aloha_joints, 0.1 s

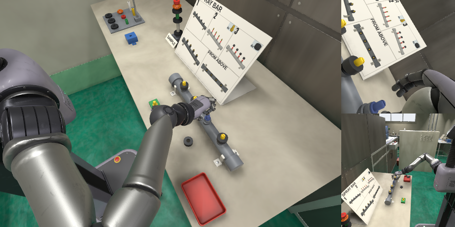R joints 143 85 18 134 17 45 -107, 478 -240 125, 40 -9 -91, 91 14 38, 36, tips 13 16 104, 20 64 105, 5 64 105, -8 34 55. Torso joints 772. Base. Camera 231 -478 629, 25 50 -83, 83 -55 -8
[2.504, 1.481, 0.320, 2.334, 0.292, 0.777, -1.861, 0.44, 0.013, 0.016, 0.104, 0.020, 0.064, 0.105, 0.005, 0.064, 0.105, -0.008, 0.034, 0.055, 0.772, 0.000, 0.000, 0.000]

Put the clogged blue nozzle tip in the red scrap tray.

[2.374, 1.357, 0.391, 2.355, 0.197, 0.950, -1.509, 0.41, 0.013, 0.016, 0.104, 0.020, 0.062, 0.105, 0.005, 0.063, 0.105, -0.008, 0.034, 0.056, 0.772, 0.000, 0.000, 0.000]
